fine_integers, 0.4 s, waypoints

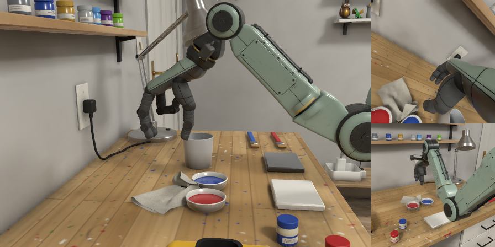R 701 -55 128, 0 0 -100, 98 -21 0, 60, tips 19 16 148, 31 96 150, 8 95 150, -14 48 80. Camera 553 705 313, 14 -97 -21, -99 -14 -2
70131,-5517,12785,24391,19756,57,5990,1930,1647,14843,3087,9550,15030,844,9544,14978,-1385,4822,8003

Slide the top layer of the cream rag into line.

70105,-3997,12269,23410,21162,-378,4459,1932,2631,14843,3086,8670,15031,843,8672,14978,-1387,4847,7953
